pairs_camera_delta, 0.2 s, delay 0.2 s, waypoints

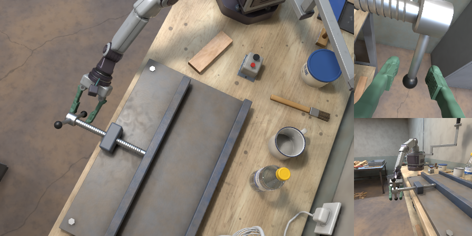R -292 -12 1093, -49 82 30, -85 -52 3, 41. Camera 1949, 6 -26 -96

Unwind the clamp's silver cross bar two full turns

position x=+4 y=-14 z=-33 rotation rx=+1.0 ry=+0.4 rz=-0.1
